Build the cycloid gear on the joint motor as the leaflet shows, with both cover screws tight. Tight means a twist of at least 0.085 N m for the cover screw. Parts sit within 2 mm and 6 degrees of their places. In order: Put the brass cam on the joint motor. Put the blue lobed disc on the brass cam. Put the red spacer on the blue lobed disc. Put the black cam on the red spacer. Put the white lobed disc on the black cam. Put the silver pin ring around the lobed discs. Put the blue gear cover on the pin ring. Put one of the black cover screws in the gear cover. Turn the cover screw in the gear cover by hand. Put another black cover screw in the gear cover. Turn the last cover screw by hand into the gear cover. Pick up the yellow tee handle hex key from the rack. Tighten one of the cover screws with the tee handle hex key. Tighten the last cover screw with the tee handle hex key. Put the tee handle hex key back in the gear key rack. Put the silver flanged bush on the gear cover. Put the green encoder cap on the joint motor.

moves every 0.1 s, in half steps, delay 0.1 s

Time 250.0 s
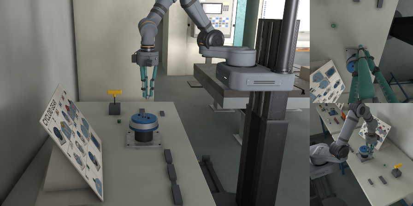C518 R490590574500600500567500574022e527474591

R493498418
R494498420
R491498423
R494500429
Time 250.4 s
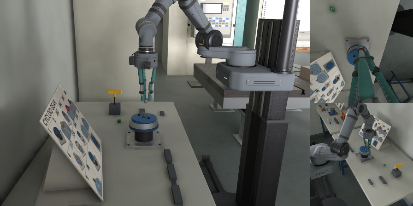C518 R489590557500600500567500574022e525476580

R493502433
R495508448
R497512462
R498512475
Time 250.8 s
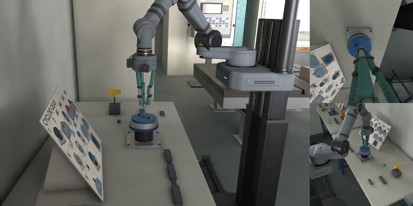C518 R487591543500600500567500574022e523479570

R497508484
R499504492
hold
hold
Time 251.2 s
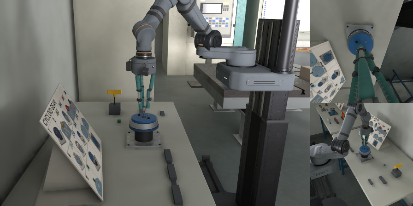C518 R487593539500600500567500574022e522480567

hold
R500502500
R500506500
R500508500
R501510502
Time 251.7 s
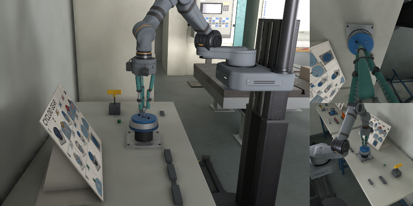C518 R487593539500600499567500574022e522481567

R503510501
R502510499
R500508500e497510503
R500506500
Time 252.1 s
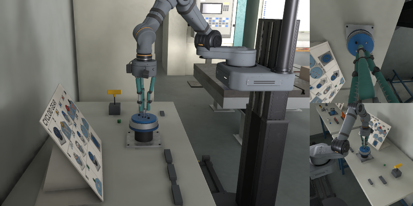C518 R487595539500600499567500574022e521482566

hold
hold
R499500498
hold
